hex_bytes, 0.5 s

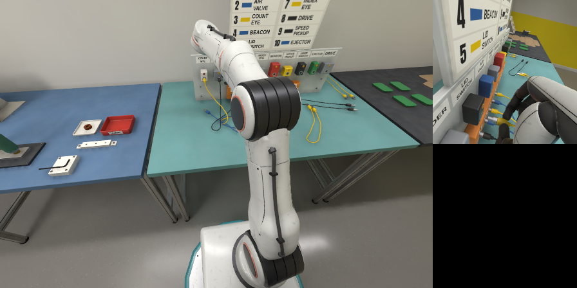R 94 398 749, 0 93 38, 100 0 2, 0, tips 24 51 154, 26 80 156, 9 64 89, -14 60 80, -31 59 72. Base. Head -8 49. Camera 1386, 0 75 66, 100 0 0

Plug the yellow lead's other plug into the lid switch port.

8137FF807800800800FFF800800800800800800800800800800800800800800800800800800800800
